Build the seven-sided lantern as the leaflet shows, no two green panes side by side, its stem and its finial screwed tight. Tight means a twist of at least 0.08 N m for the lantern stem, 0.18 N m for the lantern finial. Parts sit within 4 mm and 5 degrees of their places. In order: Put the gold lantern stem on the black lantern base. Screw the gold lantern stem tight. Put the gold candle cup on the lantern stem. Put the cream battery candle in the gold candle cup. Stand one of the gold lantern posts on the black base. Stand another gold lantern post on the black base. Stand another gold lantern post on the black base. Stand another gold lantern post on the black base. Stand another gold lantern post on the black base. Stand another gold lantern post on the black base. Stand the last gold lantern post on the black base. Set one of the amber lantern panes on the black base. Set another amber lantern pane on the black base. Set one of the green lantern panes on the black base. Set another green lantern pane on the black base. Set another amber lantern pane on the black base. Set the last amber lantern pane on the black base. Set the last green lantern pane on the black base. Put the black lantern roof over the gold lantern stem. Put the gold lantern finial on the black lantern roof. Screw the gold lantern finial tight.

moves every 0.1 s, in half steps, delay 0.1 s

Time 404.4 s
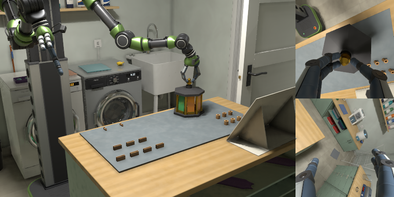C519 R417555521540559430494426433126t500425646i512574647m488574647e354549615 L559627701488599499597512523034t500528645i512476646m488476646e467566723

L499498511488362514500t500499500m500499500
L496498514485360513500t500496500m500503500
L492500515484358509500i500501500
L490500514481358506500t500499500
L489500510482358504500
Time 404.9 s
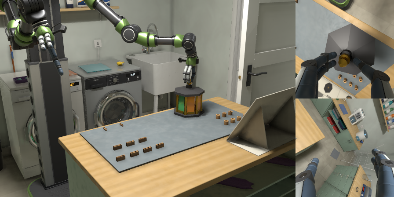C519 R417555522540559430494426433126t500425646i512574647m488574647e354549615 L559627702493596473526528592038t500528645i512473647m488473647e475559724

L485498507487360500500
L486496502494360500500
L485496499498360501500
L486498494498360501500
L487498494501360502500
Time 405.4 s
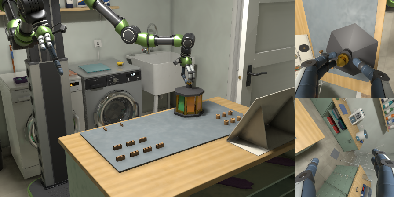C519 R417555521540559430494426433126t500425646i512574647m488574647e353549615 L558627702522594475438533571038t500528645i512473647m488473647e472562725

L489498493501360502500
L491498492499360503500
L494498489498358501500
L496498489498358501500
L499496490498358501500
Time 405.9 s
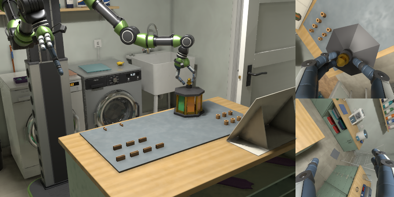C519 R417555522540559430494426433126t500425646i512574647m488574647e354549615 L558628700533594501406533496038t500528645i512473647m488473647e472562724

L499496492498360501500
L501496491498360501500
L502498493498358501500
L505498496498358501500
L508498498498358501500
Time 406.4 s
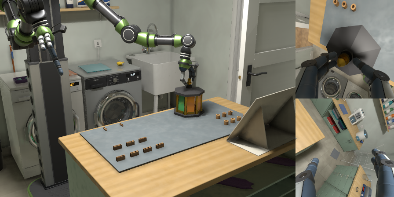C519 R417555521540559430494426433126t500425646i512574647m488574647e354549615 L559628699514594530461533414038t500528645i512473647m488473647e475558722

L508496499498360501500
L507496502499360498500
L508496504499360498500
L506498504499360498500
L504496507497366499500
